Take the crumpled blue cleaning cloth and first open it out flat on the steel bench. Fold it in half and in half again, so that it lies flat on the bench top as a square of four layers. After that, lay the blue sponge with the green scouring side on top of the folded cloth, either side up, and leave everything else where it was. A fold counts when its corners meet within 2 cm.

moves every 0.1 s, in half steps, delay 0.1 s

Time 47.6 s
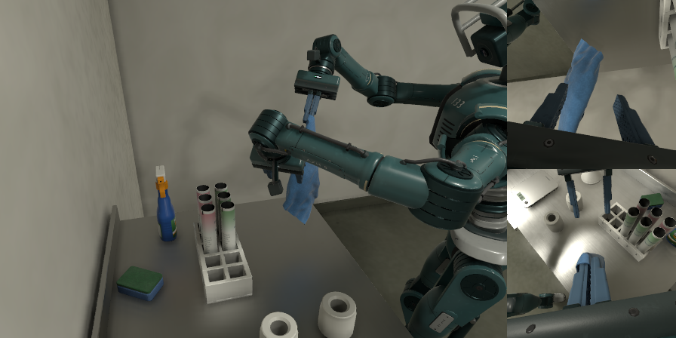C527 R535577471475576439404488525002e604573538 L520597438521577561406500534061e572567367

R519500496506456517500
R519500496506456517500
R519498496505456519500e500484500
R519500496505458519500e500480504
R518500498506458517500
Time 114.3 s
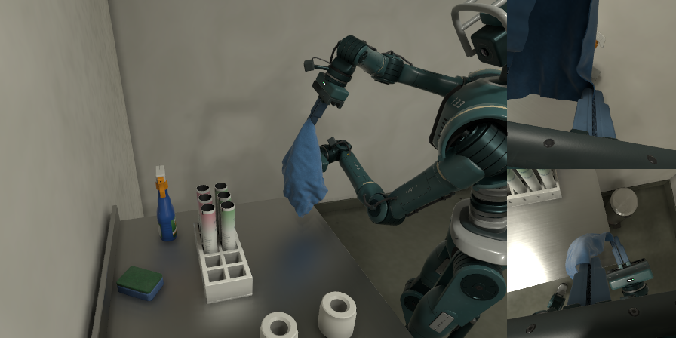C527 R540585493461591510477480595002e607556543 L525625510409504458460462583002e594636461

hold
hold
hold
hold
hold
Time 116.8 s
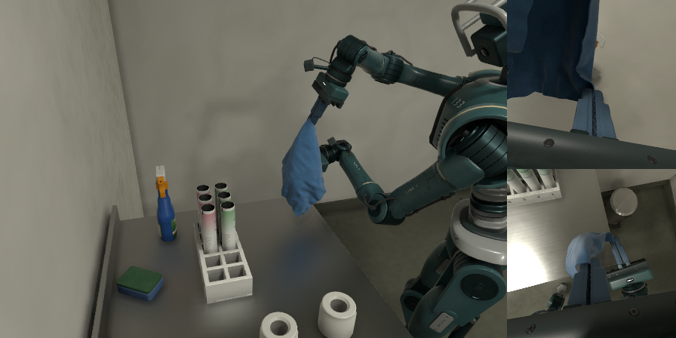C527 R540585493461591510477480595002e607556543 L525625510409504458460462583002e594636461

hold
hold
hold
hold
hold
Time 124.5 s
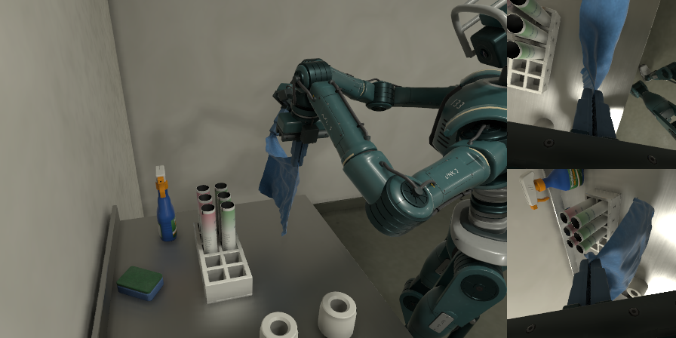C527 R514591486449571451564569533002e605579543 L527591443492598519596502528002e562579378

hold
R478512507500498506500 L477512504493500506500e495494507
R457522511499496513500 L452524507487502512500e487490516
R446528513499494514500 L442530512484502513500e481500527
R446530513499494514500 L442532512483502515500
R453534512501494515500 L451538509485502516500
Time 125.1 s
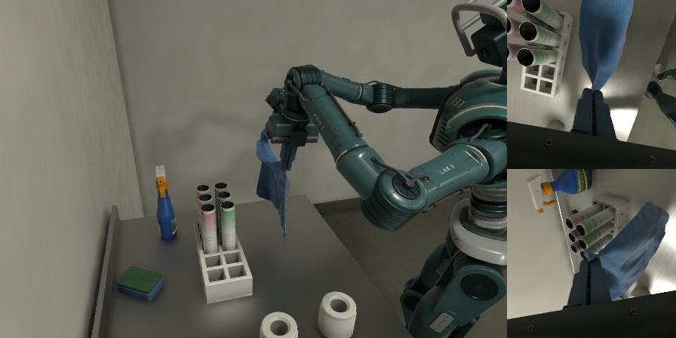C527 R506595488446567448558574535002e604580539 L518595444486598511596511527002e559578381

R463542512499494513500 L467548509488500515500
R481550510500494506500 L487554506492500510500
R499556508501492503500 L507558505
R514556508502490501500 L522558504499500504500
R524554509502488501500 L532558506498500506500
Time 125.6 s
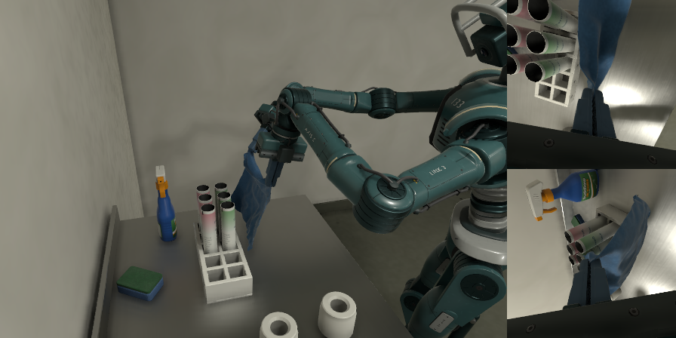C527 R499607490445562444549578539002e603583532 L511609446476597502594522525002e558582384

R534556511503484499500 L541558510498500506500
R542556514503480499500 L545556511496500505500
R546556514503480499500 L545554511496500505500
R546556514503480499500 L545554511495498507500
R546556514504480500500e520536531 L548554510497500507500
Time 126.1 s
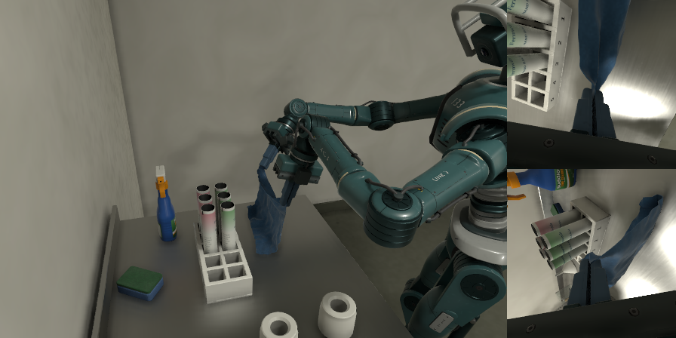C527 R509623493454564438542577548002e607596541 L522625449471596499593528525002e561587380

R544554513504480501500 L548554510498500506500
R545556515502478501500 L548554510496500505500
R547556516503476499500 L549554512495500507500
R550554515503476497500 L551552513495500507500
R550552515504474500500 L551550511495498507500
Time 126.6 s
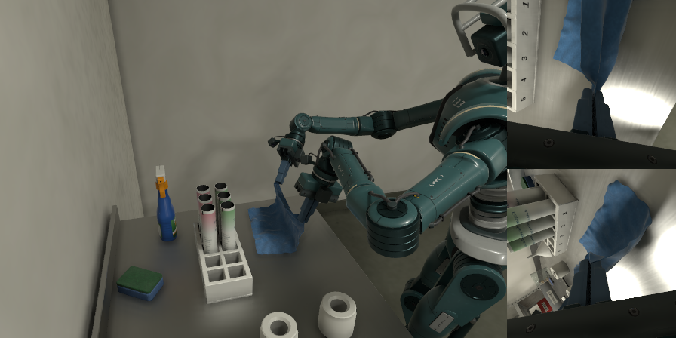C527 R522638497467565432531576557002e613606548 L535640452465593495590536525002e562592380

R550552515504472500500 L551550511495498509500
R550552515504472500500 L550548511495500509500e495530524
R546548514504476500500 L545544511495500507500
R544544513503478499500 L541538510495500507500
R536534512503482499500 L536532507498500506500
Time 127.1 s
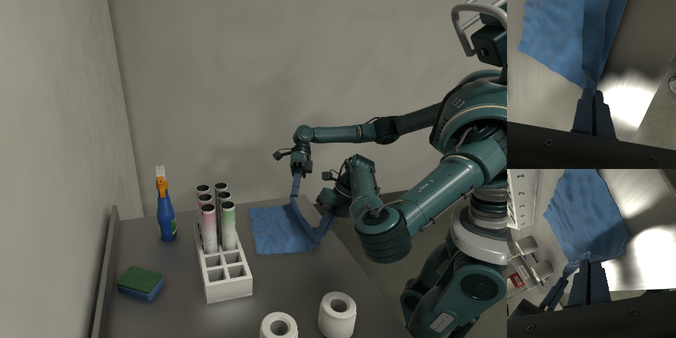C527 R536653501485568428517573566002e618613551 L548653455458590490587543524002e561601386

R529526509503488499500 L529524507499500504500
R527520508503492499500 L528520506
R524518509503494499500 L526516506499500502500
R515510506500496500500 L516510504
R504502500
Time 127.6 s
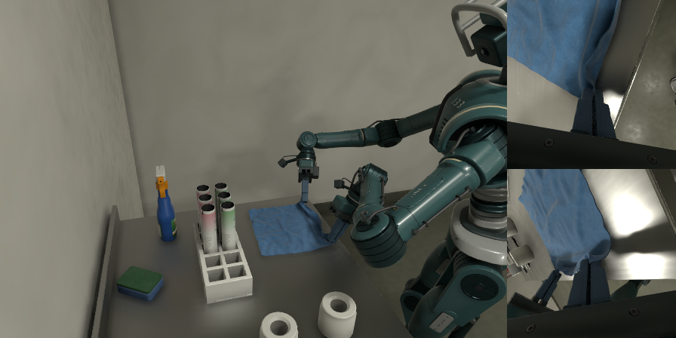C527 R544660504494570428510572569002e622616553 L557660457455588488585547523002e562608391

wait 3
L500500500
hold
hold
R500498500502500501516 L500498500498500499516
R501496503 L502496501
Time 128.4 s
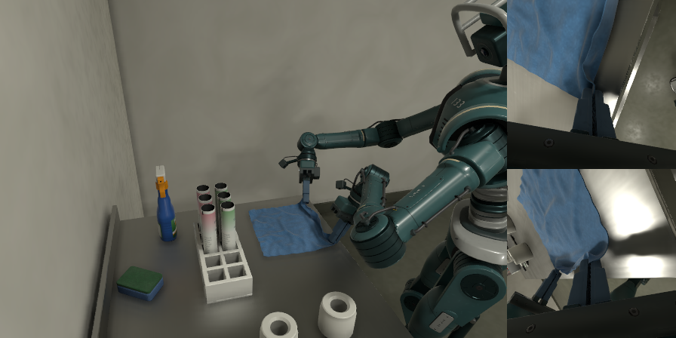C527 R545660504495569428509572569002e622617553 L557661457455588488585547523004e562609392

R511498511500500500500 L514496503
R523498518 L528496505
R526494521501500503500e526508534 L528488505503496497500
R522488521504500506500 L521476506505492491500
R516470519510504513500 L509454504510486485500
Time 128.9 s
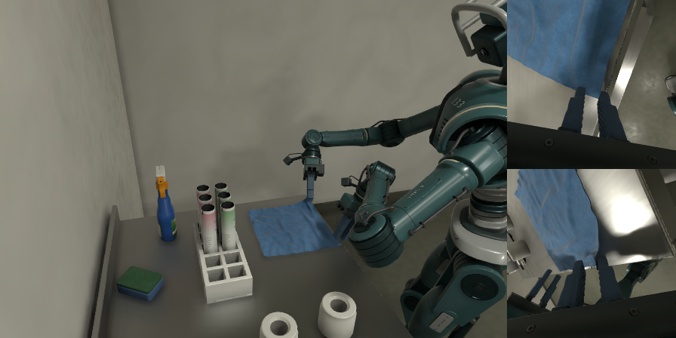C527 R549659508493570429508571570018e626618558 L562658458457589488586545525018e562610394

R512454520516506519500 L501436503512482479500e485462488
R511452517516504519500 L499438502512482481500e481450488
R508462514513504516500 L499452502510486485500e488462491
R503480508507502509500 L499474502505492491500
hold
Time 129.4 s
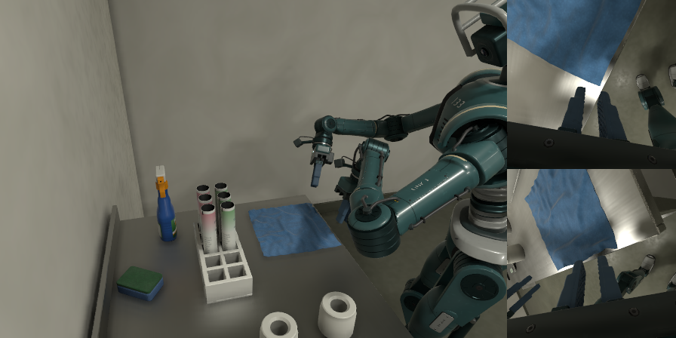C527 R552648513479577439501562578018e633617569 L563644459472596493587528541018e559602391

hold
hold
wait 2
R503498482510500506500 L481500493502488494500
R507494466522500511500 L463498486506474490500
R508492456530500512500 L450498479510466487500
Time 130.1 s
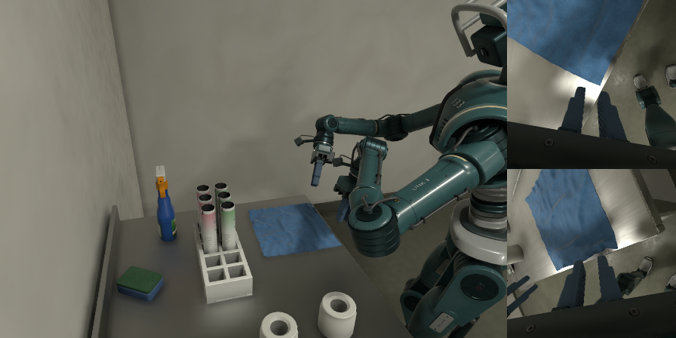C527 R552648511478578442499560580018e633617569 L562644459475596492586526545018e559601390

R509494454532498512500 L442498478510460485500
R509494454531498514500 L438498478510458485500
R509498454531498514500 L438498478510458485500
R511498450527498513500 L438500478510458485500
R513500445522496511503 L440504479510458485500
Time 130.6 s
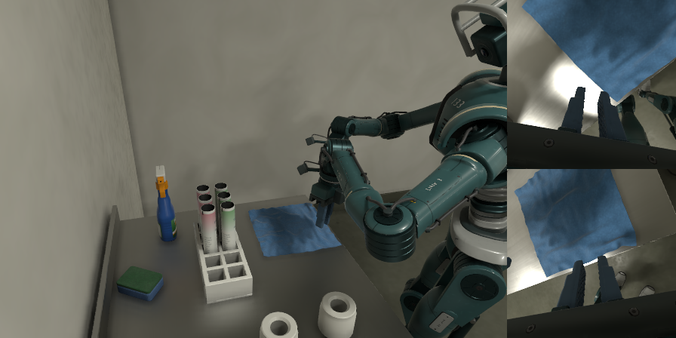C527 R555646499468588466492533594018e627614566 L546643453491600496566509575018e562595381

R514504441518492509500 L443506482506456490500
R514506437514490508500 L444508485503454499503
R514510437512490507500 L446510485499454502500
R514512437512490509503e477496459 L446512483500454500504
R514514437512488509500 L446512485499454502500
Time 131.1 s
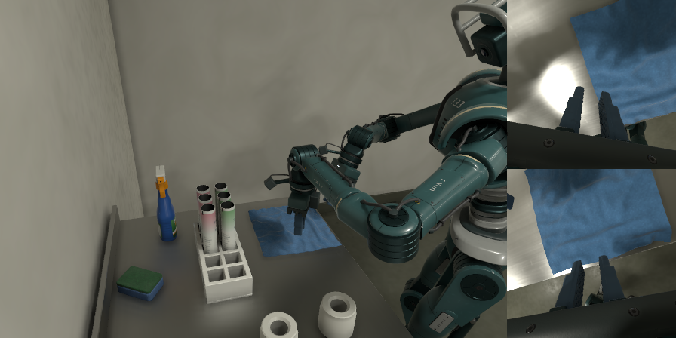C527 R558647482461590478483516597021e620613555 L530645448500600500529500596021e563595380

R514514437510488506500 L446514485499454502500
R513514439510490506500 L447514488499456502500
R512512440510492506500 L450514489499458502503
R512510451509492505500 L459512490499466502500
R509506465507494505503 L471508493502476501500
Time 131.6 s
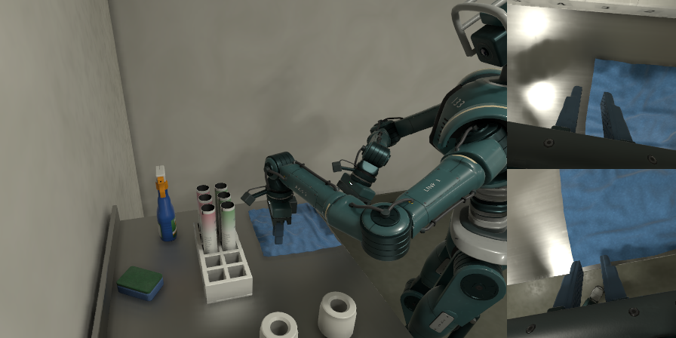C527 R562651465457589484472504596024e615612542 L515648444500600500485500599027e561597384

R505504482 L486504497500486500500
hold
R500500500 L500500500499500502500
hold
hold
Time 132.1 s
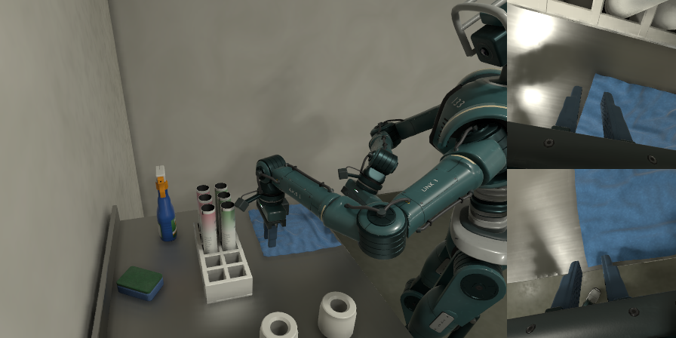C527 R563652460455588486470500595027e614612537 L511650443500600500474500596027e560598386

hold
R497518497 L496524505
R494536493500502500500 L494546510
R494538493 L494548510e497512514
R498532495500502500500 L496540505
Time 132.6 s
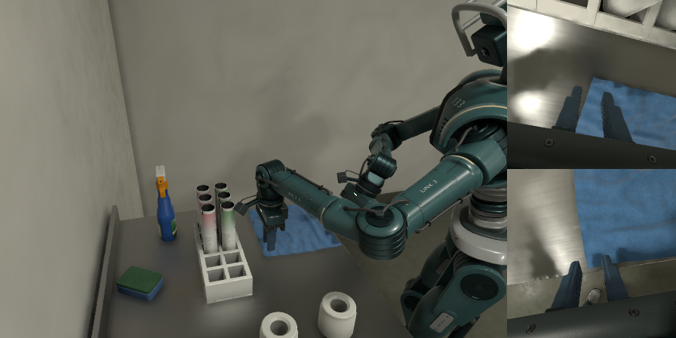C527 R562656460455588486470500596027e615614536 L511655444500600500474500597027e560600387

R499530497 L499534504
R500528500 L500530500
R500516500 L500518500
hold
hold
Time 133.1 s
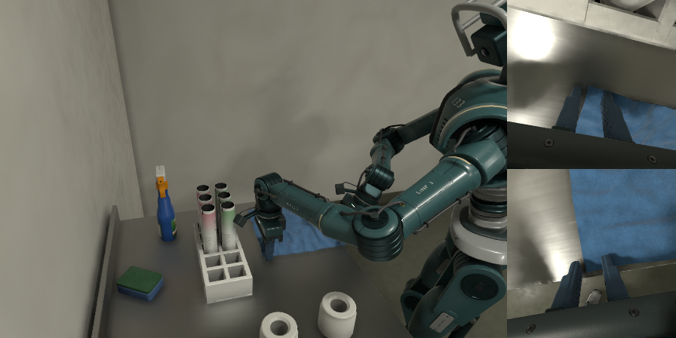C527 R562663459455588486471500596027e616617535 L510663445500600500474500596026e560602389

R500502500
R500506500
hold
hold
hold
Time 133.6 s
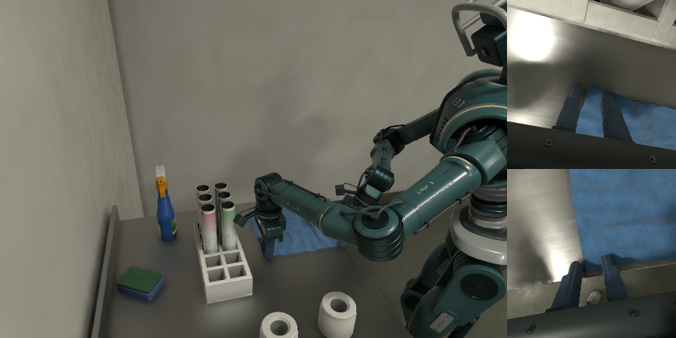C527 R562664459455588486471500596027e616617535 L510663445499600500474500596026e560602389

R500502500
R500506500
hold
hold
R498504499500500500491 L500504500500500500491
hold
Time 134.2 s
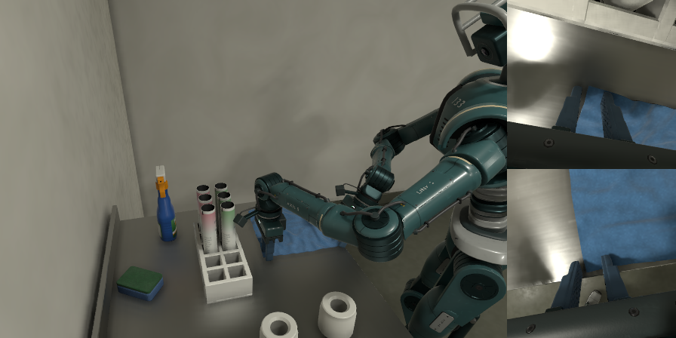C527 R562665459455588487471500596025e617617535 L510663445499600500474500596026e560602389

R500502500
R500502500501500498497 L501502498
R500502500501500498491
Re497496503
R500502500498500499510
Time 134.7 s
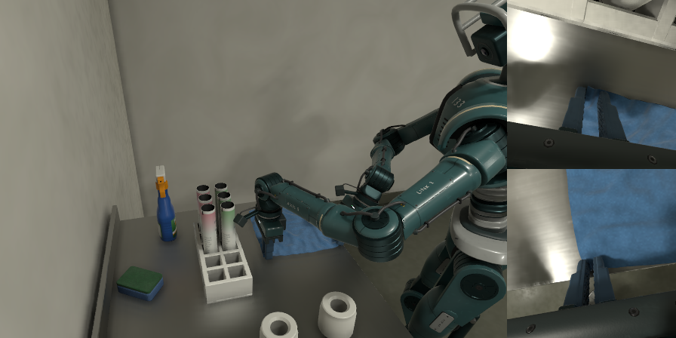C527 R562665459455588487471500596008e616617535 L510663445499600500474499596018e560602389

hold
hold
hold
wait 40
R500502500500500500491 L501502498499500497491
hold
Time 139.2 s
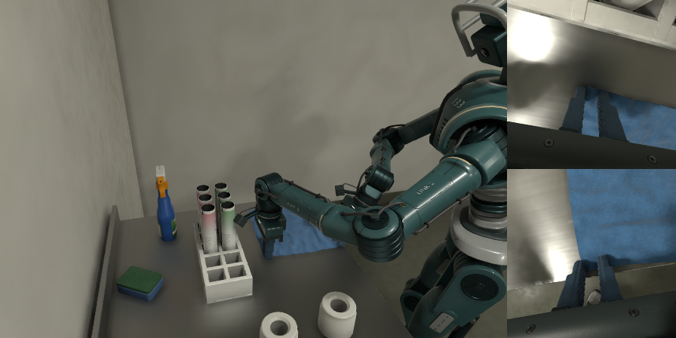C527 R562664459455588486471500596018e616617535 L510663445499600500474500596018e560602389

L500504500500500500500
R498504499
hold
hold
hold
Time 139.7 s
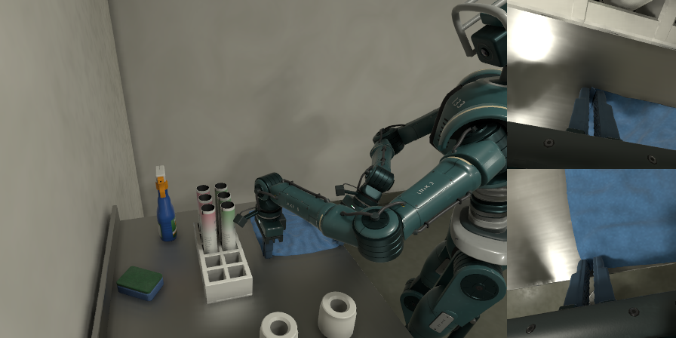C527 R562665459455588486471500596007e616617535 L510663445499600500474500596007e560602389

L501504498500500500503
R500504500500500500495 L501504498500500500495
L500504500499500497495
hold
R498504499 L500504500500500500500
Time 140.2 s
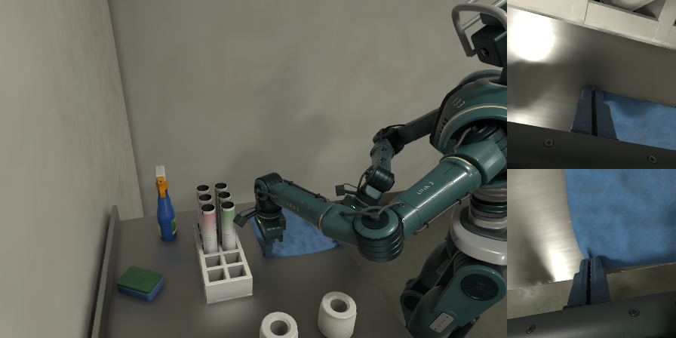C527 R562665459455588486471500596002e616617535 L510663445500600500474500596003e560602389

hold
hold
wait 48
R496486509499500497500 L498486510497502501500
R492470521497500497500 L495468519495502502500
R492460527495500496500 L494458526493500502500
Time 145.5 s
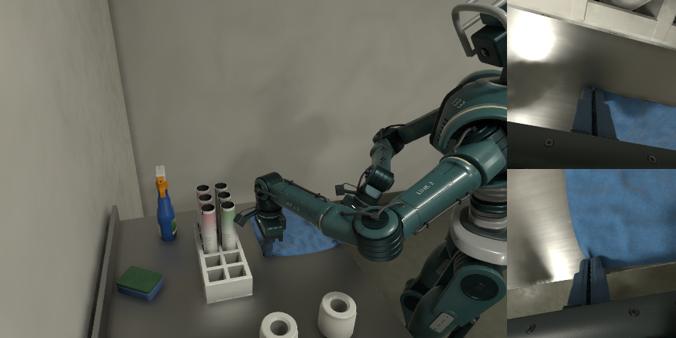C527 R562663460455588486471500596002e616617536 L510662446499600499474500597003e560602389

R493458529495500496500 L494458528493500502500
R490456531493500495500 L492458531492502503500
R488456536491500495500 L490456537490502505500
R487454544490500492500e502478544 L489454545484502507500
R485454550488500491500 L488452549483504506500
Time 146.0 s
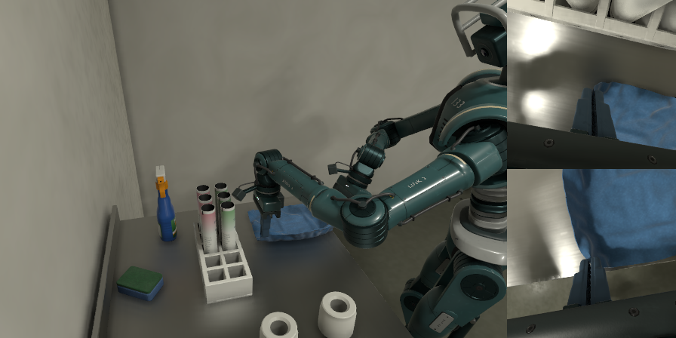C527 R559652468459589481472508596002e616613544 L508650454496600492475507597003e555600398

R484456552487500490500 L485454554482504508500
R483464556487500490500 L485462556482504508500
R481480559487500490500 L485480561482504508500
R480502563485500490500 L484500563481504510500
R481524559485500490500 L486520559481504510500
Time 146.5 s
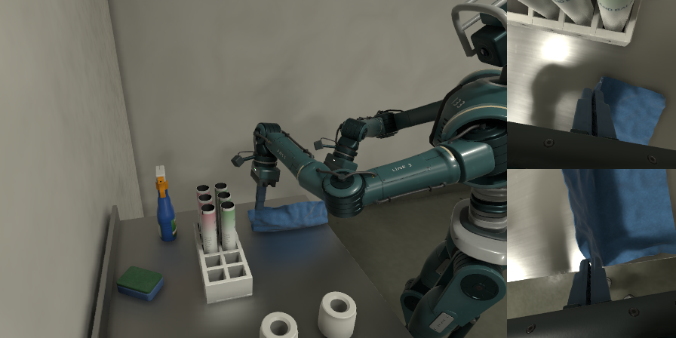C527 R555641483468590470473522594002e618609556 L504640469489596476478522595003e549596419

R483536556487502490500 L485536556481504510500
R483542554488502491500 L485542554482504508500
R482544553488500491500 L486542553484504507500
R485540545490500492500 L489538545486504508500
R489534534493502495500 L491534535489504506500
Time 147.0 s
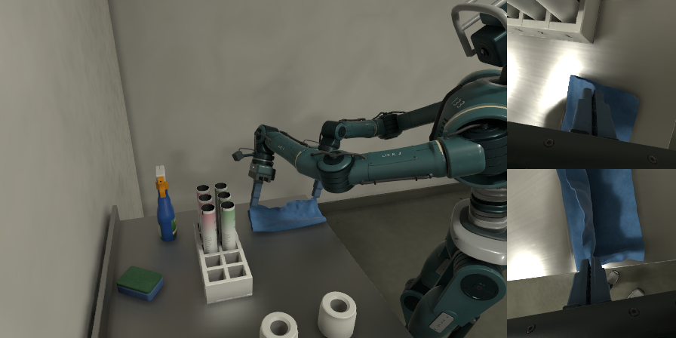C527 R550651499476588458476537590002e625613562 L500649485481589459478537590003e552597444

R492532525495502496500 L492530525494504504500
R495530519 L495528518497502503500
R494528515498500499500 L496528516
R496524511498500499500 L497526514497500501500
R498516506 L497514507
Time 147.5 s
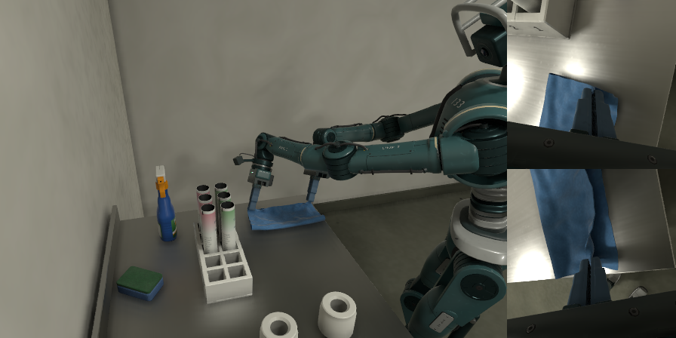C527 R548660506479586454478541588002e627616563 L499657492478586454479542588003e558597460

L499504504
R500500500
hold
hold
hold
R501500503 L500502504500504511500
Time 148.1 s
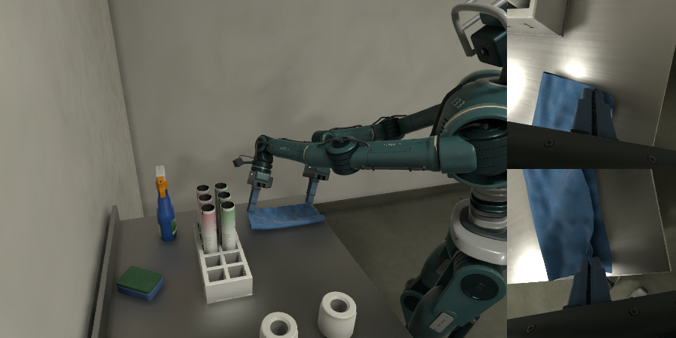C527 R548662507479586454478542588002e627616562 L498659493478586453479542588003e561597465

R502502507 L500502511499510519500
R502504507498500499500 L502502511500510522500
R502502507498500499516 L501502513501508520515e490508475
R500498504 L500498506500506511500
R500492504 L499492504
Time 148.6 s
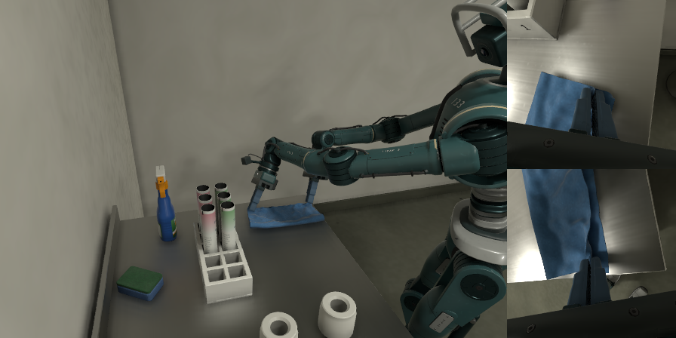C527 R548662508479586453478543588005e628617563 L498660495462581455478539589009e558600457

R502482511 L499482513500500500500
R504472523 L501472524
R508466529 L506468524503502499500
R510464530504500501500 L509470516508506497500
R510462540519504505500e510470536 L513468505520514488500
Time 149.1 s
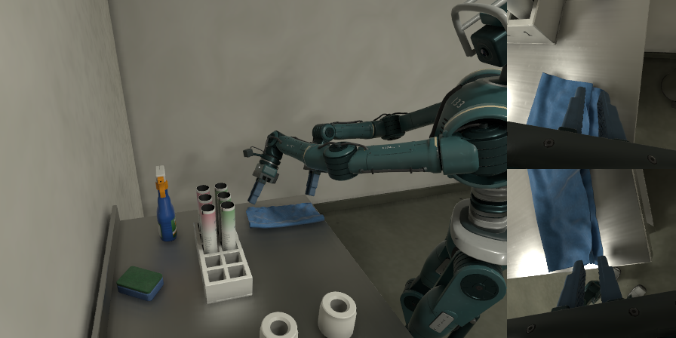C527 R549656513479586453478543588018e629615567 L499654500460581456479538590018e558598459

R515458555536508512500 L522466498529522481500
R522450571547512516500 L533468493532530478500
R527444581551514518500 L542470492529538475500
R533444586536514507500 L544478491515546478500e486496426
R540448586518512498500 L543490493501552481500e492490450
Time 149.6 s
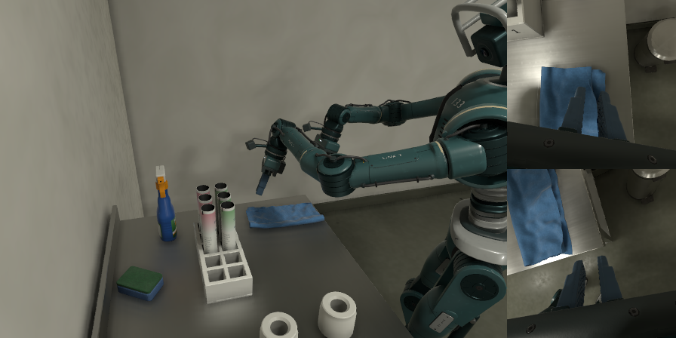C527 R554643529466593486483508598018e633604578 L506644499467594487507516598018e550598436

R544452586507510492500 L546496497495556481500e496494466
R547454585502510490500 L549498495495556481497
R547454585500510489500 L550500494494556483500
R544456579500510489500 L549500495494556483500
R535464565501508492500 L549500495496556483500
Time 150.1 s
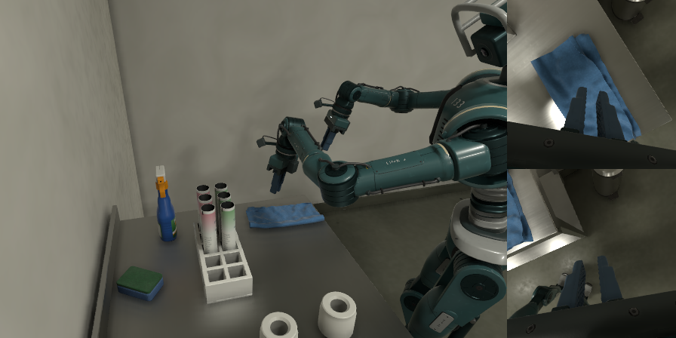C527 R566629553470595498494500600018e645596590 L519643498480598499558513580015e549596426

R527474547502506494500 L550498494496556483500
R514486525 L548498493494554483500
L545498494496550483500
L536498495497542486500
L526498495497530490500
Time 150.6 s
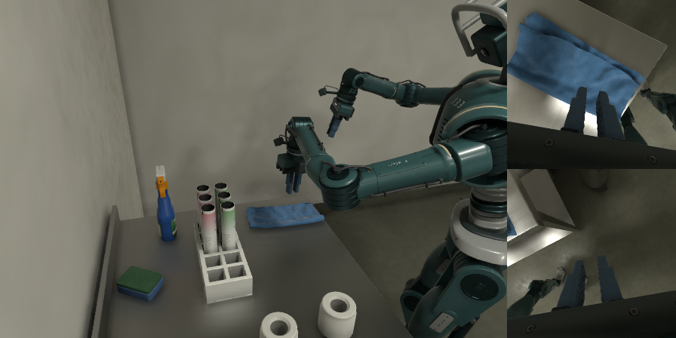C527 R572623564474597500498500600018e651592594 L532642496495600501592504540015e549596422

L511500498498514495500
L504500500
L500500500500500500500
hold
L497500501500498500500
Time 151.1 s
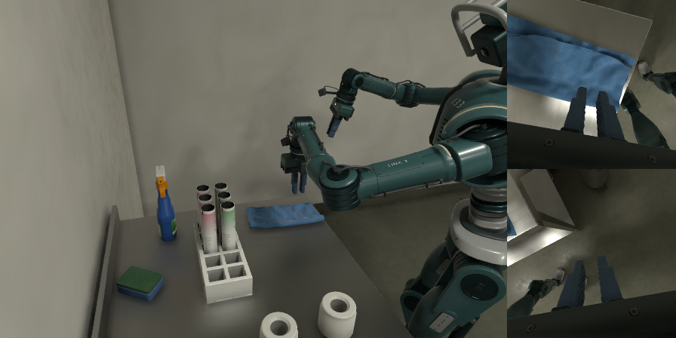C527 R572623564474597500498500600018e651592594 L536642496500600500596500526015e549596422

L485502501502484501500
L470506499503468503500
L460510499503456503500
L451510500503446503500
L448510501503442503500e500498506
